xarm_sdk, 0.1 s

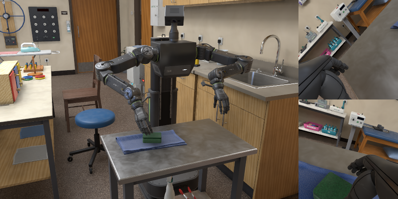R 531 -354 881, 12 40 -91, 96 -28 1, 80, tips 13 -7 104, 18 86 105, 4 86 105, -10 86 102, -24 85 87. L 510 69 918, 0 0 -100, -98 18 0, 81, tips 12 11 103, 18 -88 105, 3 -89 106, -11 -90 102, -23 -88 86. Camera 1620 -768 1420, -89 33 -32, 35 94 0
right.set_servo_cartesian([530.8, -353.9, 881.4, 179.7, -24.7, 73.7])
right.set_gripper_position(847)
right.move_thumb(12.7, -7.0, 104.1)
right.move_index(17.9, 85.8, 105.0)
right.move_middle(3.6, 86.2, 105.2)
right.move_ring(-10.4, 86.3, 102.1)
right.move_little(-23.6, 85.2, 87.3)
left.set_servo_cartesian([510.5, 68.9, 918.4, -180.0, 0.0, -100.2])
left.set_gripper_position(850)
left.move_thumb(12.5, 10.7, 103.0)
left.move_index(17.6, -88.1, 104.6)
left.move_middle(3.2, -89.2, 105.6)
left.move_ring(-10.5, -89.9, 102.4)
left.move_little(-23.3, -87.9, 85.7)

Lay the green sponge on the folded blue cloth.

right.set_servo_cartesian([504.5, -395.4, 922.3, 179.8, -24.8, 73.8])
right.set_gripper_position(850)
right.move_thumb(12.6, -7.0, 104.1)
right.move_index(17.8, 86.3, 105.2)
right.move_middle(3.8, 86.4, 105.0)
right.move_ring(-10.1, 86.1, 102.0)
right.move_little(-23.6, 85.3, 87.3)
left.set_servo_cartesian([510.4, 68.9, 918.5, -179.9, 0.0, -100.2])
left.set_gripper_position(849)
left.move_thumb(12.5, 11.0, 103.6)
left.move_index(17.6, -88.5, 104.6)
left.move_middle(3.2, -89.4, 105.6)
left.move_ring(-10.5, -90.0, 102.3)
left.move_little(-23.4, -87.7, 86.5)
